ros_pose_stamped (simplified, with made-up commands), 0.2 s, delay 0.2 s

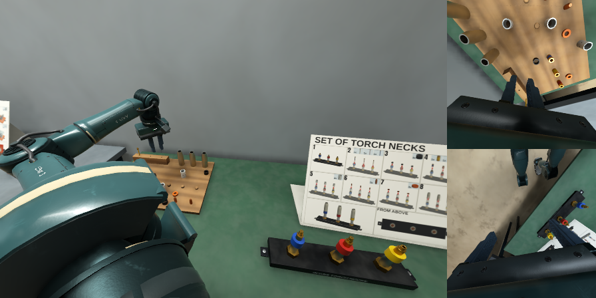R 300 -185 341, 0 0 -100, 0 100 0, 110. L 229 672 150, 0 17 -99, -100 1 0, 22. Base. Head 50 32. Camera 87 69 488, 55 65 -53, 77 -64 0
right_pose: {position: {x: 0.2998, y: -0.1849, z: 0.3411}, orientation: {x: 0.000, y: 1.000, z: 0.000, w: 0.000}}
right_gripper: {position: 0.1100}
left_pose: {position: {x: 0.2291, y: 0.6722, z: 0.1496}, orientation: {x: -0.700, y: 0.709, z: 0.059, w: 0.062}}
left_gripper: {position: 0.0219}
base: {forward: 0.0000, left: 0.0000, turn_left: 0.000}
head: {pan: 0.871, tilt: 0.557}

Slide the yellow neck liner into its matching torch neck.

right_pose: {position: {x: 0.3000, y: -0.1850, z: 0.3409}, orientation: {x: 0.000, y: 1.000, z: 0.000, w: 0.000}}
left_pose: {position: {x: 0.1981, y: 0.7736, z: 0.1487}, orientation: {x: -0.700, y: 0.708, z: 0.064, w: 0.066}}
base: {forward: 0.0001, left: -0.0001, turn_left: 0.000}
